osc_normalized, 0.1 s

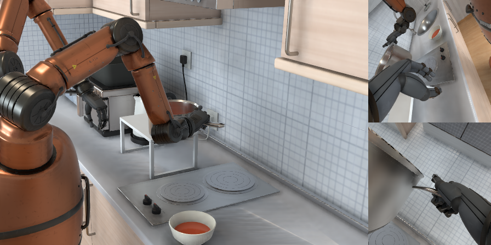R 613 -33 257, 62 43 -66, 70 7 71, 0, tips 45 84 65, 18 32 53, 4 34 50, -10 34 46. L 335 220 227, 0 0 -100, -51 86 0, 24, tips 13 -21 104, 20 -58 105, 5 -57 105, -8 -34 55. Camera -174 -1294 776, 47 82 -32, 87 -49 1

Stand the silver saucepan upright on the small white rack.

[0.041, 0.110, -0.006, 0.000, 0.000, 0.000, 1.00, 0.000, 0.000, 0.000, 0.000, 0.000, 0.000, 0.000, 0.000, 0.000, 0.000, 0.000, 0.000, 0.000, 0.000, 0.000, 0.000, 0.000, 0.000, 0.40, 0.000, 0.000, 0.000, 0.000, 0.000, 0.000, 0.000, 0.000, 0.000, 0.000, 0.000, 0.000]
